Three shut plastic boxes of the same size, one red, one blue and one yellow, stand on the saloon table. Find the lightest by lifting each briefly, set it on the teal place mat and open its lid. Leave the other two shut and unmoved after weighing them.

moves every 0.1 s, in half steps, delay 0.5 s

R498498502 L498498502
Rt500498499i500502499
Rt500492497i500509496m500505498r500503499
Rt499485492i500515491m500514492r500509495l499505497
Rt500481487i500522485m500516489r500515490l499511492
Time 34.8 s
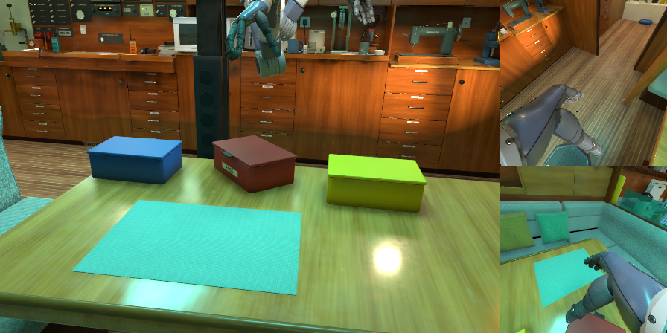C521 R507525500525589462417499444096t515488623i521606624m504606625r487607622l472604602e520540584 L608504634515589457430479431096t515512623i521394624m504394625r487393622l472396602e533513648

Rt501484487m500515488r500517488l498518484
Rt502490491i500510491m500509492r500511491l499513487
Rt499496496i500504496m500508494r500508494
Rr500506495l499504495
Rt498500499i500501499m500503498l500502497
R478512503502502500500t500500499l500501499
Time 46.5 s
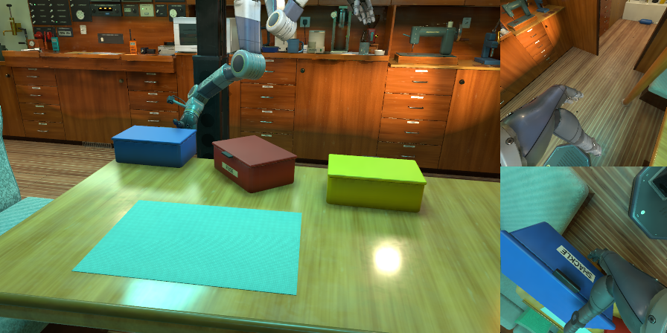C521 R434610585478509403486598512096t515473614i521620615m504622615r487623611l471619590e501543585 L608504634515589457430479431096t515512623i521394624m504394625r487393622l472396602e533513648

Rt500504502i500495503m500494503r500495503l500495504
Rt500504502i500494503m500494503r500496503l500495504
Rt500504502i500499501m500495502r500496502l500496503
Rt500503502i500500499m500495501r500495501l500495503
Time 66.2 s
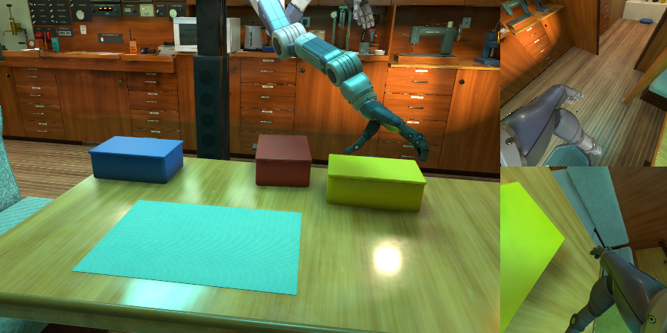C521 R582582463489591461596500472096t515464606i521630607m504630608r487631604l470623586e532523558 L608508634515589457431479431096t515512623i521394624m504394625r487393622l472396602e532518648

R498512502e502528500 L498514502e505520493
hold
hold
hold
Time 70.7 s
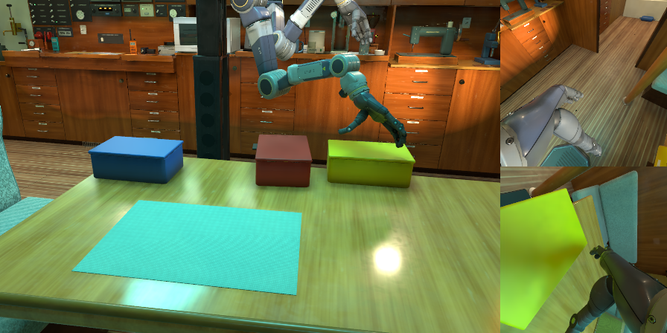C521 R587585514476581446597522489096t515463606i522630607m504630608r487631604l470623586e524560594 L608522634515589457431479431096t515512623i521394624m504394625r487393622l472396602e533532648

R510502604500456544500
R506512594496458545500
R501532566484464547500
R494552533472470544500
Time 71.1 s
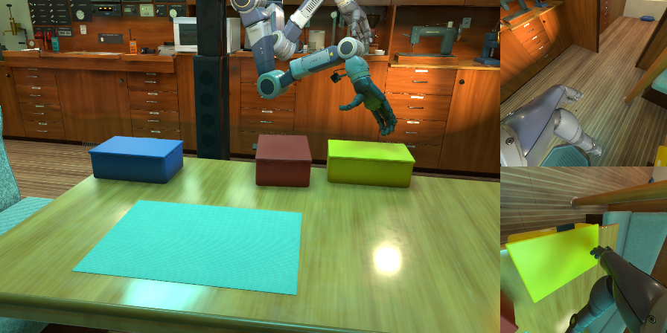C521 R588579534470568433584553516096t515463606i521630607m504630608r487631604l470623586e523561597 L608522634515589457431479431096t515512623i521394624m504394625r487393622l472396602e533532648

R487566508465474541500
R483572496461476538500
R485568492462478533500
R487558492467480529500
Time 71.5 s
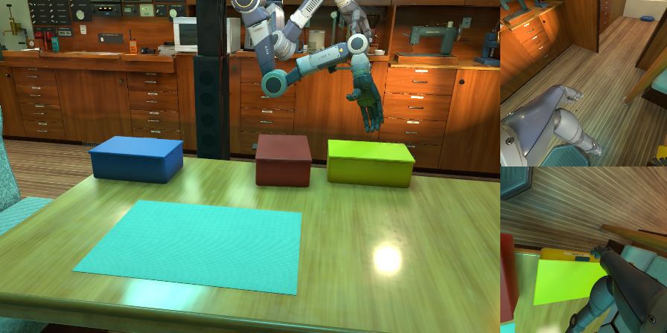C521 R590580556473557423552576538096t515463606i521630607m504630608r487631604l470623586e526560599 L608522634515589457431479431096t515512623i521394624m504394625r487393622l472396602e533532648

R489536495480488519500
hold
hold
R498522500
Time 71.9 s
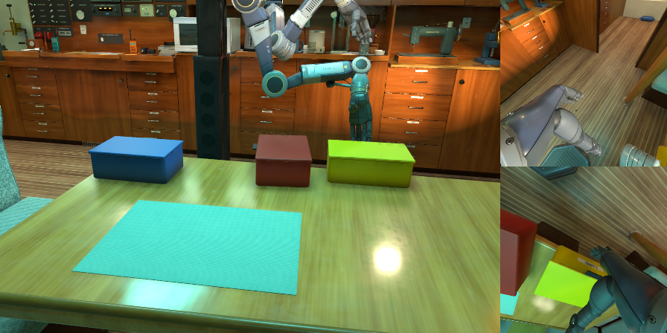C521 R588592558477527407517596523096t515463606i521630607m504630608r487631604l470623586e524561600 L608522634515589457431479431096t515512623i521394624m504394625r487393622l472396602e533532648

R497542494t500504504i500496504m500496504r500496504l501496505
R496544488t500505505i500495504r500495505
R496534484i500494505m500495505
R496520482t500503503i500495504m500495504r500495504
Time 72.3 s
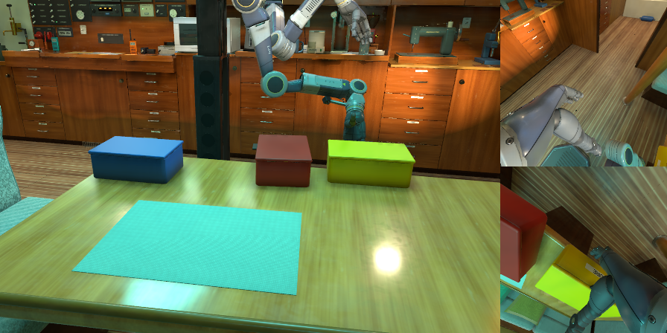C521 R587600557483508402501600508096t515463606i521630607m504630608r487631604l470623586e524561600 L608522634515589457431479431096t515512623i521394624m504394625r487393622l472396602e533532648

R496508484t500503503
R496500488t500503502
Ri500498501m500499500
R498498500i501500500
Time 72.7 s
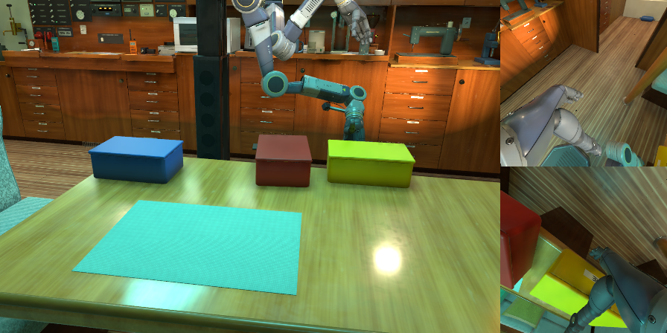C521 R587606556483509402501600508096t515465608i521628609m504628610r487629606l471621589e524561600 L608522634515589457430479431096t515512623i521394624m504394625r487393622l472396602e533532648

Ri500498501
Rt500507504i500495502m500497501r500494505l501495504
Rt500503502i500496504m500496504r500496503l501495505
Rr500495503l500495505
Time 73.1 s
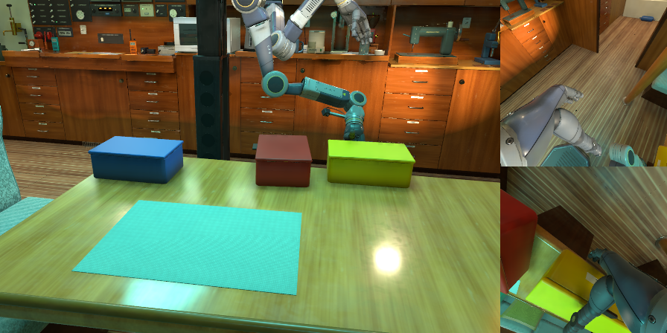C521 R586610552483509402502600509096t515470613i521622614m504622615r487623611l471619591e524561599 L608522634515589457430479431096t515512623i521394624m504394625r487393622l472396602e533532648

Rt500500501i500497502m500497503r500495503l499495504
Rt500502501i500492504m500495503
Rt500504502i500493504m500495503r500496503l500492505
Rt500505502i500496502m500495503r500496503l500493505
Rt500504503i500496503m500495503r500496503
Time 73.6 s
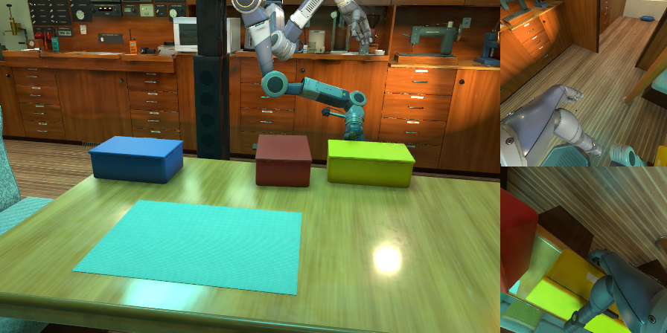C521 R586610551483509402502600509096t515474615i521618615m504620615r487620614l472615594e524561599 L608522634515589457431479431096t515512623i521394624m504394625r487393622l472396602e533532648

Rt500503503i500496503m500495503r500495503l500496502
Rt500503502i500495503m500495503r500494502l501500500
Rt500506503i500498501m500495502r500494501l500503498
Rt500507503m500495501r500495501l500505497
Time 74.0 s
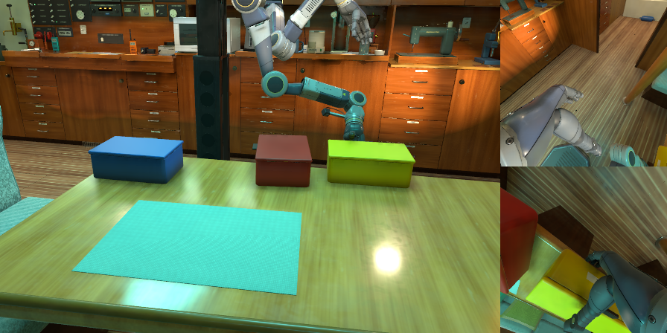C521 R586610551483509402502600509096t516476616i521613620m504615620r487614617l472608600e524561599 L608522634515589457431479431096t515512623i521394624m504394625r487393622l472396602e533532648

Rm500495500r500494500
Rt500505502m500495500r500495500
Rt500504501m500495500r500495500
Rm500495500r500499500
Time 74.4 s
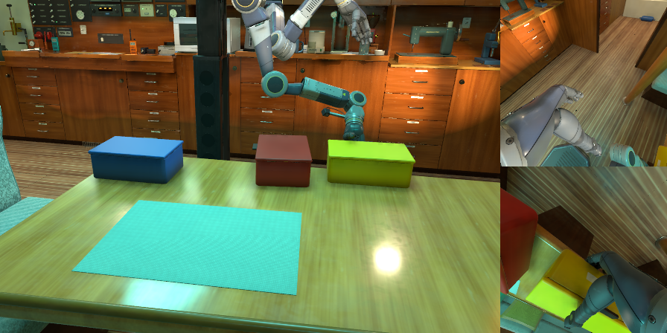C521 R586610551483509402501600509096t515481620i521609623m504609624r487609621l472601604e524561599 L608522634515589457431479431096t515512623i521394624m504394625r487393622l472396602e533532648

Rt500498499m500495500
Rt500512503i500492503m500497501r500498500l499499501
Rt500526504i500486505m500494501r500496501
Rt501538502i499480505m500491500r500495501l500498501
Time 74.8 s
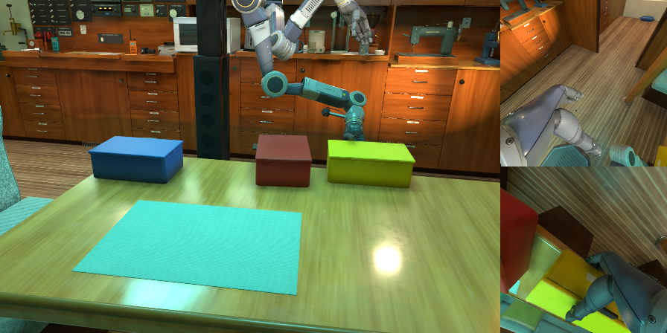C521 R586610551483509402501600509096t515488623i521609623m504602625r487600621l473603603e524561599 L608522634515589457431479431096t515512623i521394624m504394625r487393622l472396602e533532648

Rm500489500r500494501
Rt500531501i499480505m500487500r500493501l500501499
Rl500503499
Rl500503498
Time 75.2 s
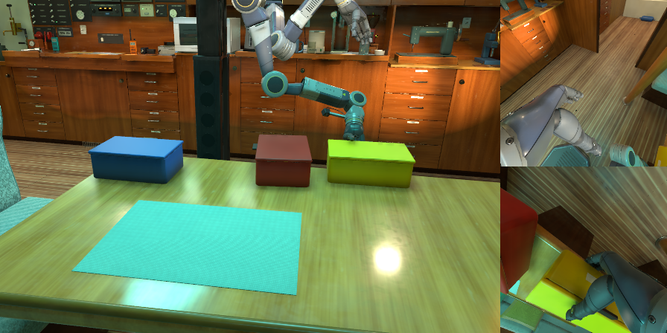C521 R586610551483509402501600509096t516491624i521607624m504599625r487600621l472603603e524561599 L608522634515589457431479431096t515512623i521394624m504394625r487393622l472396602e533532648

hold
R500492500l500498501
R498482500l499497502
R498468500
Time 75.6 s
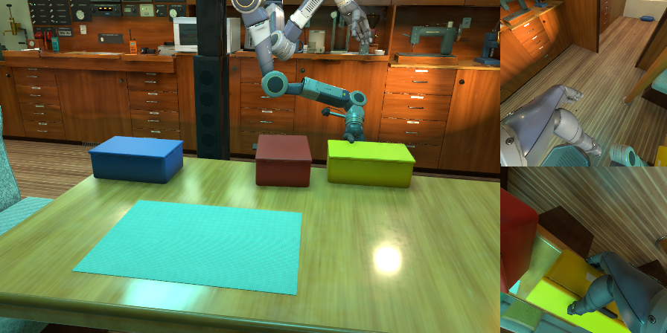C521 R586610551483509402501600509090t516498625i521607624m504599626r487600622l472602603e524561599 L608522634515589457430479431096t515512623i521394624m504394625r487393622l472396602e533532648

R498454500i499479505l499497501
R498446498
R497448496l500499500
R498460498t502531501l500506497
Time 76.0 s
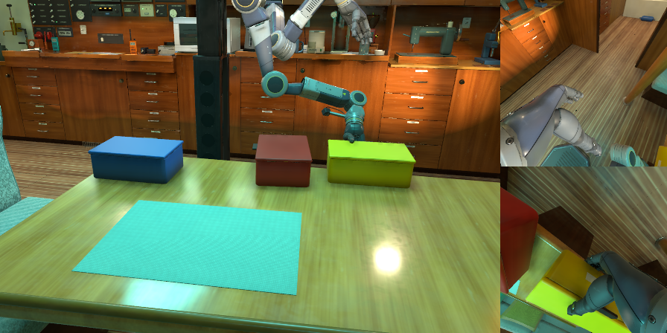C521 R586610551483509402501600509090t516498625i521606624m504599626r487599622l473601604e524561599 L608522634515589457431479431096t515512623i521394624m504394625r487393622l472396602e533532648

hold
R498492502
Rt503530502l500499500
R498496502496500499500
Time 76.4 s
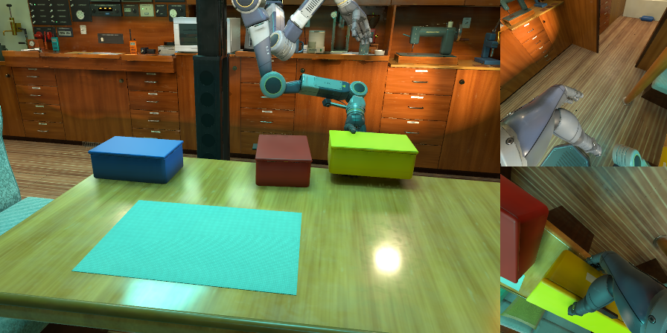C521 R586601551483510402501599510090t514498625i521606624m504599626r487599622l472599605e523561599 L608522634515589457430479431096t515512623i521394624m504394625r487393622l472396602e533532648

hold
Rm500488500l500503499
R500496502496500499500
hold
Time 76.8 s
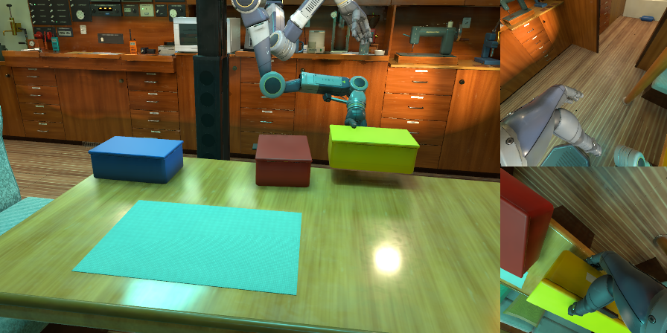C521 R586597550483510402501599510090t514498625i521606624m504599626r487600622l472605602e522561599 L608522634515589457431479431096t515512623i521394624m504394625r487393622l472396602e533532648

Rl500499501
R499508504
R499532506
R499546506l500498501
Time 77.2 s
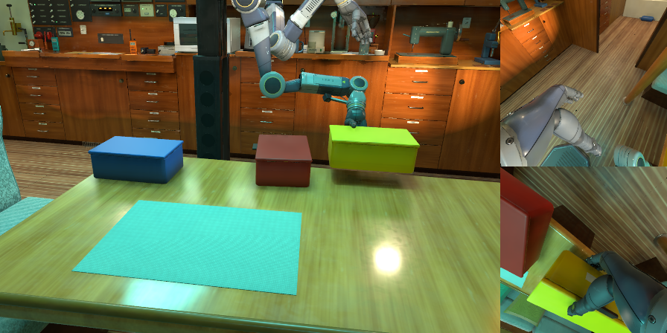C521 R586597550483510402501600510091t515497625i521606624m504599626r487600622l472605602e522561599 L608522634515589457431479431096t515512623i521394624m504394625r487393622l472396602e533532648

R499546506
R499536506
R499524504l500501499
R498512502500500498500t501517502i499489503m500493500r500496501
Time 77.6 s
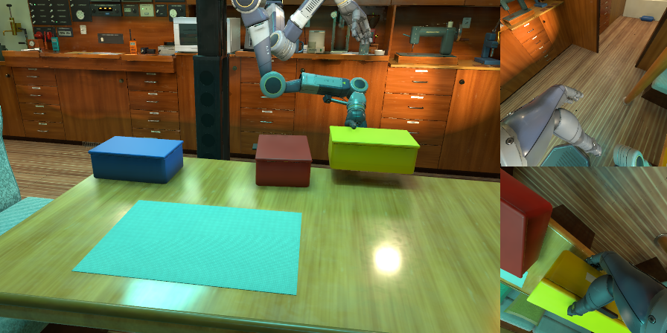C521 R586599550483509402501600509091t515497625i521606624m504599626r487600622l472605602e523561599 L608522634515589457431479431096t515512623i521394624m504394625r487393622l472396602e533532648

R498504502t500501500i500499500m500499500r500499500l500500501
Rt499499500i500501500m500502500r500502500l500501500
Rt499499500i500505498m500503500r500503500l500502499
Rt500499500m500504500r500503500l500504497
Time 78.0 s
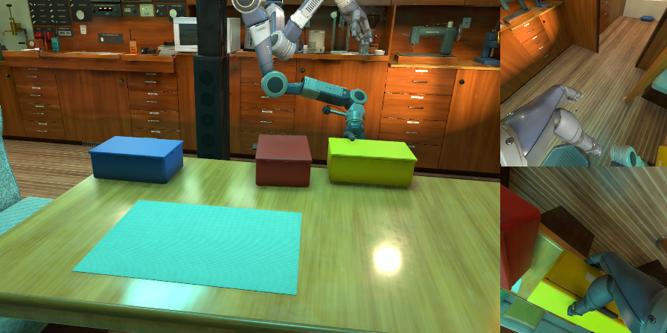C521 R586609551483509402501600509091t515497625i521606624m504599626r487600622l472603603e524561599 L608522634515589457431479431096t515512623i521394624m504394625r487393622l472396602e533532648

Rt500496498i500506496m500509498r500509498l500506495
Rt500485492i500512491m500513494r500517492l499511491
Rt501476486i500517486m500520488r501519489l498516487
Rt499476484m501519486r500518487
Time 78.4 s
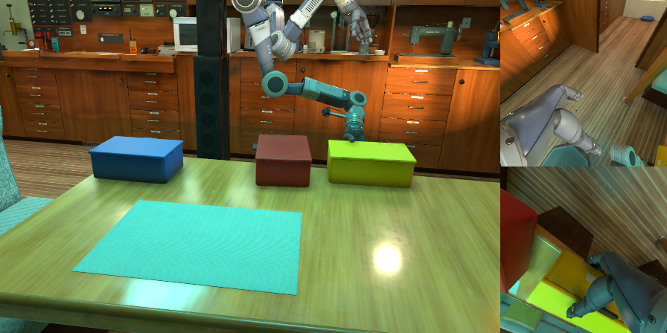C521 R586610551483509402502600509096t515493624i521608623m503600626r487601622l472604602e524561599 L608522634515589457430479431096t515512623i521394624m504394625r487393622l472396602e533532648

Rt498486490i500509492m501512491r500511492l497511488
Rt499495495i500503497m500508494r500508493
Rt500499498m500504497l499504496
R499496508t501499498l499503496
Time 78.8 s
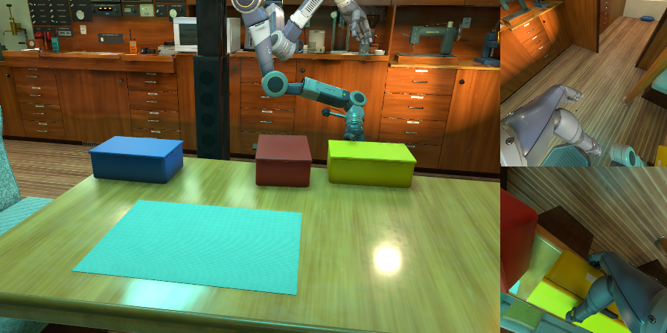C521 R586610551483509402502600509096t515483620i521618618m503612622r487614617l473611598e524561599 L608522634515589457431479431096t515512623i521394624m504394625r487393622l472396602e533532648

R503494520
R513482522502498500500
R530462510506500499500
R544446494510500499500
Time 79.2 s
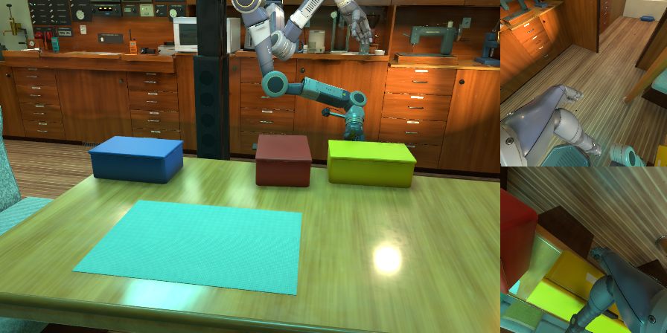C521 R586610551483509402501600509096t514464608i521630607m504628610r487628607l470622587e524561599 L608522634515589457431479431096t515512623i521394624m504394625r487393622l472396602e533532648

R548440483512500496500
R535448475508500497500
R512466468504500499500
R495484460
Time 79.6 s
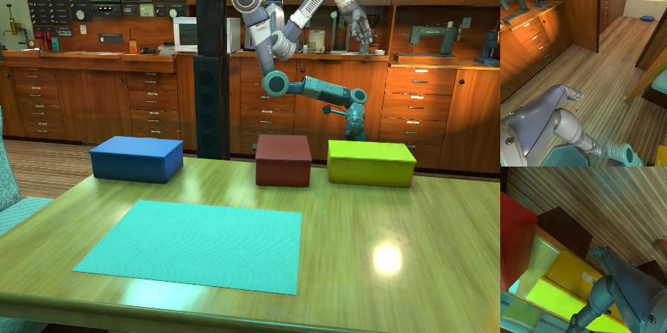C521 R587609554483510402501600509096t515464606i521630607m504630608r488631604l469625583e525560600 L608522634515589457431479431096t515512623i521394624m504394625r487393622l472396602e533532648

R489492451502500500500
R488496443e499500492
R488498441502500500500
R488500441502500500500m500498501
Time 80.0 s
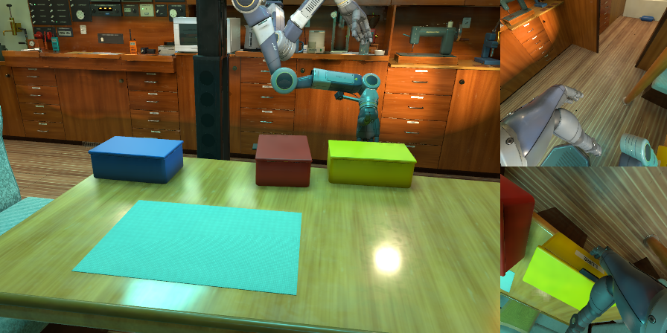C521 R597597550484517403503599517096t515464606i521630607m504630608r488631604l469625583e532557598 L608522634515589457431479431096t515512623i521394624m504394625r487393622l472396602e533532648

R488498439502500498500
R488498441502500498500
R488498441502500500500
R488498441502500500500
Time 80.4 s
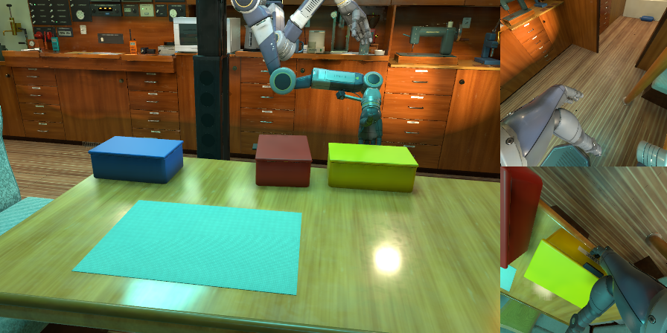C521 R595596539483519403503598519096t515464606i521630607m504631608r488631604l469625583e532557595 L608522634515589457430479431096t515512623i521394624m504394625r487393622l472396602e533532648

R488498443502500500500m500498501
R489498447502500500500
R490498457502500500500
R494496473
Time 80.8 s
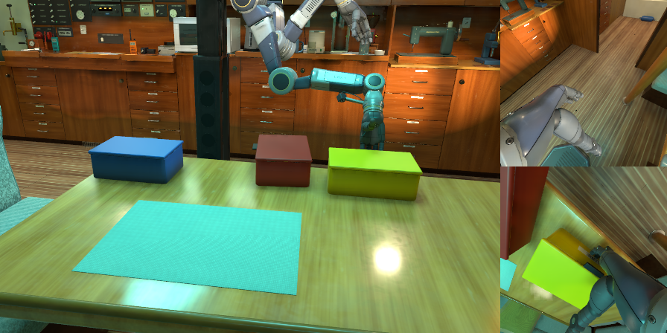C521 R593596525483521404504598521096t515464606i521630607m504631608r488631604l469625583e532557592 L608522634515589457430479431096t515512623i521394624m504394625r487393622l472396602e533532648

R495498491
R498498500
hold
hold
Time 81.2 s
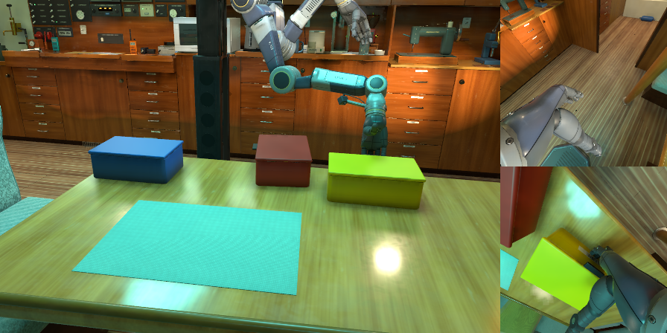C521 R591596513483523404504597523096t515464606i521630607m504630608r488631604l469625583e533555587 L608522634515589457430479431096t515512623i521394624m504394625r487393622l472396602e533532648

R497492535500498498500
R493488570499498496500
R480484591497500492500m500501500
R465480598494500489500
R453482599494500487500m500501499
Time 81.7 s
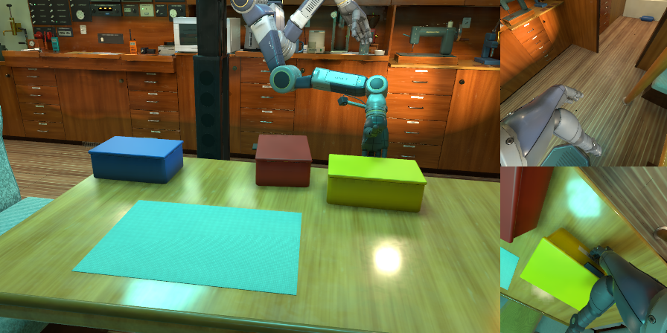C521 R590596510483524404504597523096t515464606i521630607m504630608r488631604l469625583e533554586 L608522634515589457431479431096t515512623i521394624m504394625r487393622l472396602e533532648

R448482598494500485500
R448482598494500485500
R448482598492502487500
R444488596493502491500
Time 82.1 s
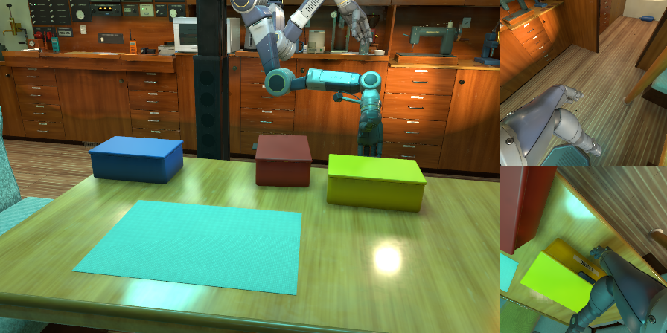C521 R589594522485524404507597523096t515464606i521630607m504629609r488631604l469625583e527559592 L608522634515589457431479431096t515512623i521394624m504394625r487393622l472396602e533532648

R438494593493500495500
R430510584494500503500
R421524573493500511500
R416532566494500515500
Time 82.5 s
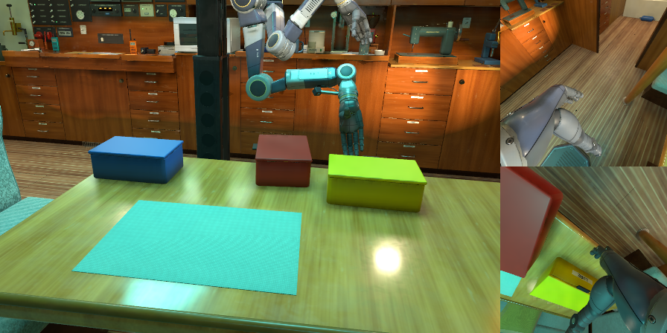C521 R580591541488522403517597520096t515464606i521630607m504630608r488631604l469625583e510564602 L608522634515589457430479431096t515512623i521394624m504394625r487393622l472396602e533532648

R415536558494500519500
R408534536494502519500
R403530513494500517500
R412520490496500513500
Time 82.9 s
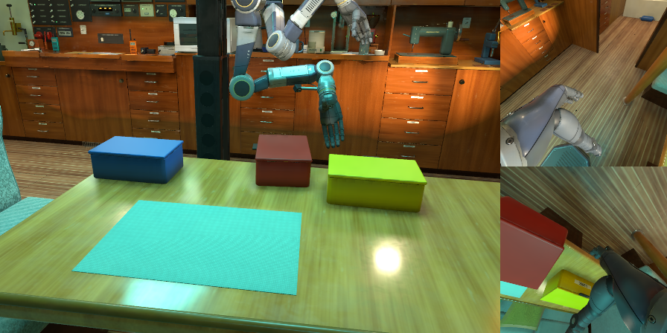C521 R567589562490518402522596516096t515464606i521630607m504630608r488631604l469625583e494564607 L608522634515589457431479431096t515512623i521394624m504394625r487393622l472396602e533532648

R426512478497500510500
R459504483
R487502494498500502500
hold
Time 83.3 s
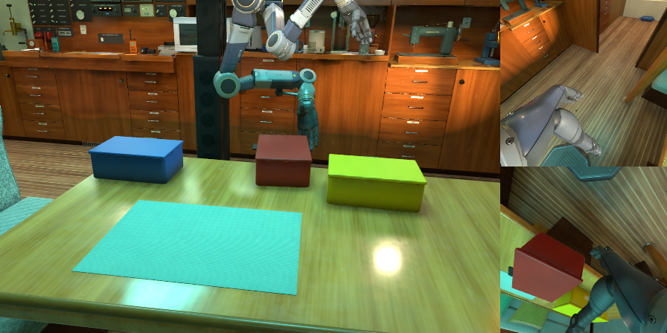C521 R546597575488512401509599511096t515464606i521630607m504630608r488631604l469625583e479562609 L608522634515589457430479431096t515512623i521394624m504394625r487393622l472396602e533532648

hold
R496520499498500500500
R495542493t500504504i500496504m500496504r500496504l501497504
R496544486498500500500t500505505i500495505m500495505r500495505l501496505
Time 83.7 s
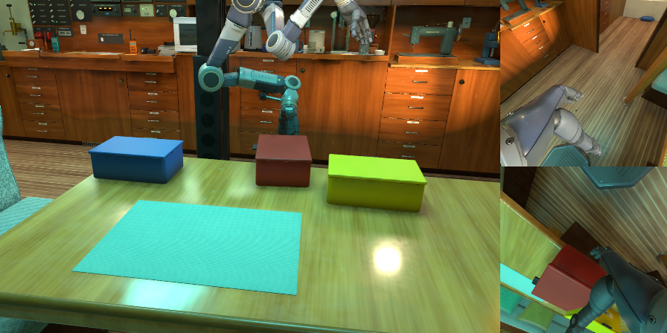C521 R531600572488509401501600509096t515464606i521630607m504630608r488631604l469625583e467557611 L608522634515589457430479431096t515512623i521394624m504394625r487393622l472396602e533532648

R498536482i500495504l501497504
R498522482t500503503i500495504m500495504r500495504l501497503
R498508484t500502502l501497503
R499500490t500503502
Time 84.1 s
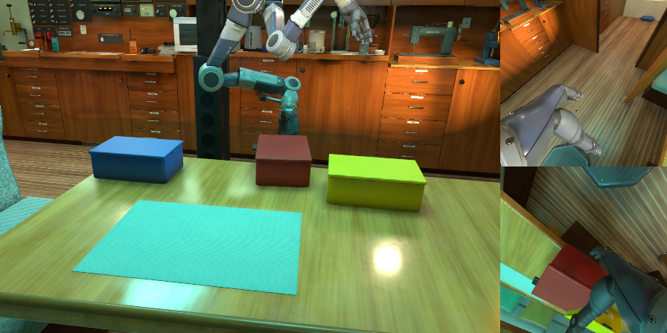C521 R531602571488508401501600508096t515464606i521630607m504630608r488631604l469625583e467557611 L608522634515589457431479431096t515512623i521394624m504394625r487393622l472396602e533532648

R499500496i500498501
Rt500501500i500499500
R498498500t500501501i500498501m500499501
Rt500506503i500495502m500497501r500494505l501495505
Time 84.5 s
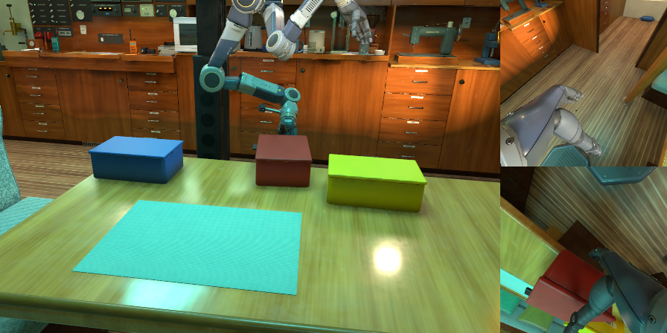C521 R531610567487507401500600507096t515468611i521624612m504625613r488625609l471621588e468557611 L608522634515589457431479431096t515512623i521394624m504394625r487393622l472396602e533532648

Rt500503502i500497503m500495504r500496504l500497503
Rt500503502i500498503r500495504l500497503
Rt500503502i500498502m500496503r500494504l500495504
Rt500503502i500494504m500495503r500493504l500495504
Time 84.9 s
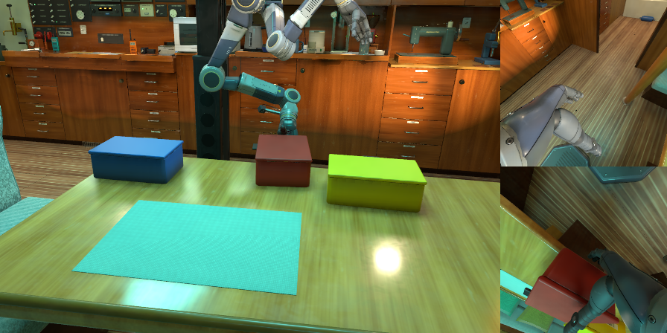C521 R531610566488507401501600507096t515471613i521621614m504622615r488623611l471619590e468557611 L608522634515589457430479431096t515512623i521394624m504394625r487393622l472396602e533532648

Rt500503501i500493504m500495503r500494503l500495504
Rt500503501m500495503r500494503l500491506
Rt500503502i500494504m500495503r500495503l500493504
Rt500503502i500495503m500495503r500495502l500495503
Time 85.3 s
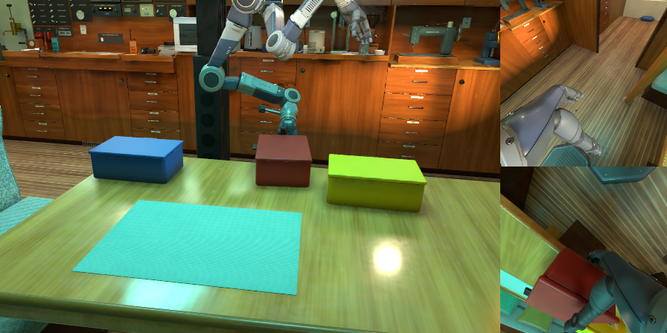C521 R530610566488507401501600507096t515475615i521618617m504618618r488618615l472614595e468557611 L608522634515589457430479431096t515512623i521394624m504394625r487393622l472396602e533532648

Rt500503502i500495503m500495503r500495501l500501500
Rt500504503i500495502m500495502r500495500
Rt500504503i500499501m500495501r500495500
Rt500505503m500495500r500495500l500502499
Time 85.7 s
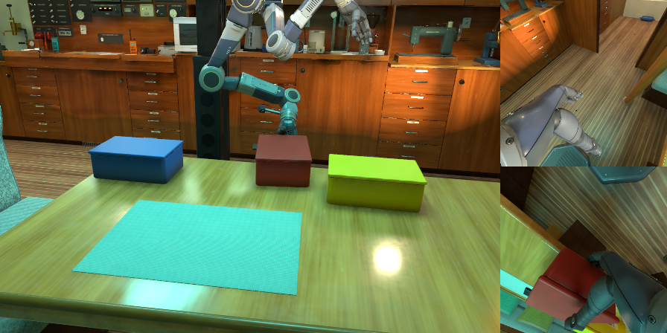C521 R530610566488507401501600507096t515479618i521611621m504612622r488610620l472607601e468557611 L608522634515589457431479431096t515512623i521394624m504394625r487393622l472396602e533532648

Rt500507503m500496500r500495500l500502499
Rt500502501m500496500r499495500
Rm500495500r499495500
Rr500501500
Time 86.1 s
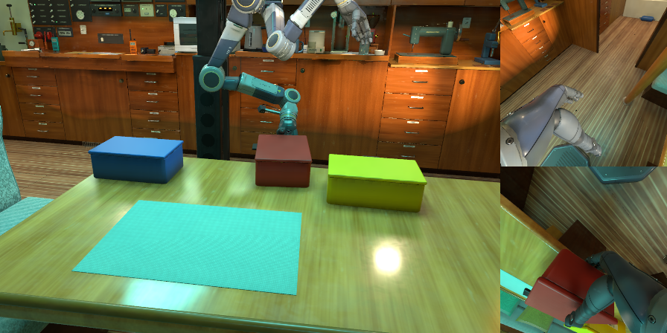C521 R530610566488507401500600507096t515483620i521607624m504607625r488605622l472602603e468557611 L608522634515589457431479431096t515512623i521394624m504394625r487393622l472396602e533532648

Rm500496500r500501500
Rt500509503i500496502m500499500r500499500l500499501
Rt500521505i500489503m500495500r500497500
Rt501533505i500482505m500491500r500495501l500498501
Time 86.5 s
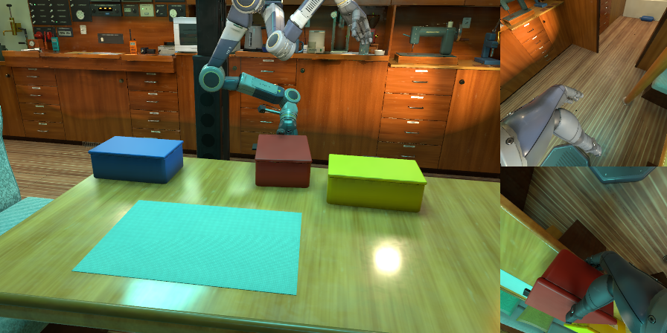C521 R530610566488507401501600507096t515487623i521607624m504601626r488599622l472605602e468557611 L608522634515589457430479431096t515512623i521394624m504394625r487393622l472396602e533532648

Rt501534504i500482504m500488500r500493501l500499500
R498490502i500482504
R498478502i499480505m500487500l499502499
R500462500t499528502
R500452498l500502499
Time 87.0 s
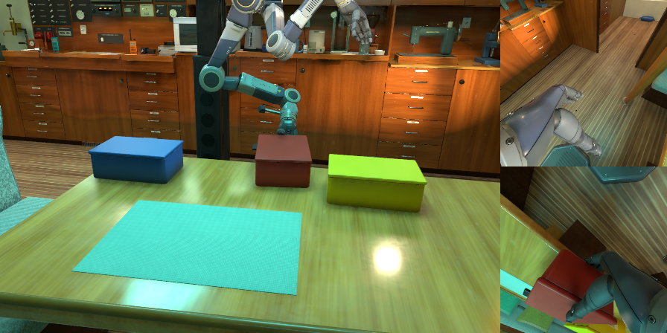C521 R530610566488507401501600507096t515489624i521605624m504598625r487599621l472604602e468557611 L608522634515589457431479431096t515512623i521394624m504394625r487393622l472396602e533532648

R497448496
R498452498
R498470500
hold
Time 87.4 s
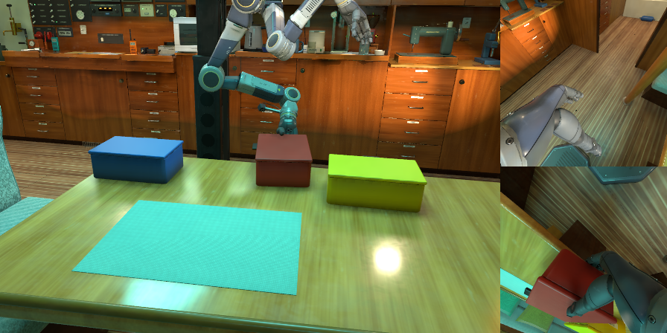C521 R530608566488508401500600508092t516495625i521605624m504599625r487599621l472604602e468557611 L608522634515589457431479431096t515512623i521394624m504394625r487393622l472396602e533532648

hold
Rt498526502r501492501
R498498502496500499500
hold
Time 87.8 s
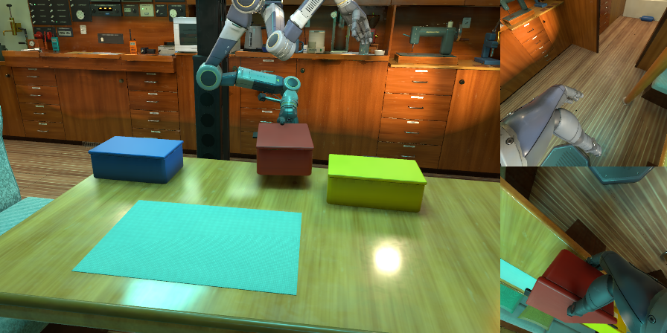C521 R530598565488509401501600509091t515496625i521606624m504598626r487599621l472606601e466556612 L608522634515589457430479431096t515512623i521394624m504394625r487393622l472396602e533532648

R498498502496500501500
hold
hold
R499492476496504499500
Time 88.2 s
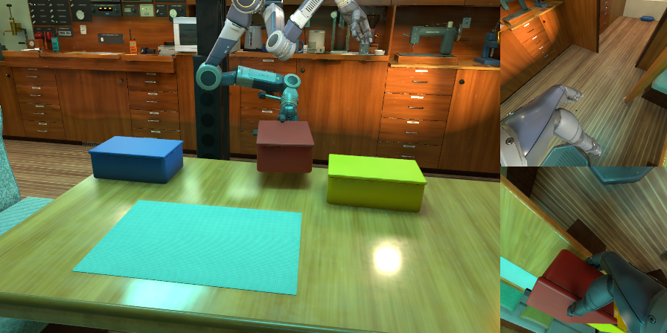C521 R530597565488508401501600508091t515496625i521606624m504598626r487599621l472606601e465556612 L608522634515589457431479431096t515512623i521394624m504394625r487393622l472396602e533532648

R499488448496508499500
R500486427498510500500t498525502m501487500
R501486417498510500500
R500484407498512500500
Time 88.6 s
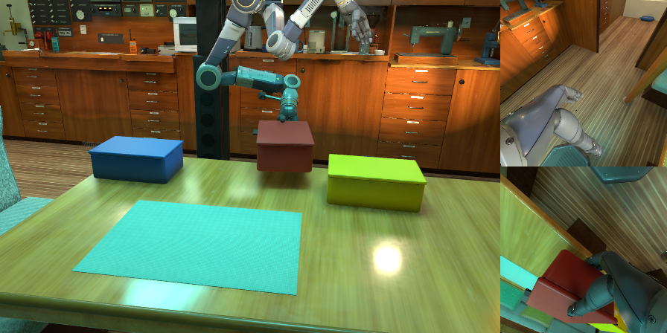C521 R530597565488507401501600507091t515496625i521606624m504598626r487599622l472606601e465556612 L608522634515589457430479431096t515512623i521394624m504394625r487393622l472396602e533532648

R499484403498512500500
R499484403498512498500
R495486404498512498500
R487488403498508500500
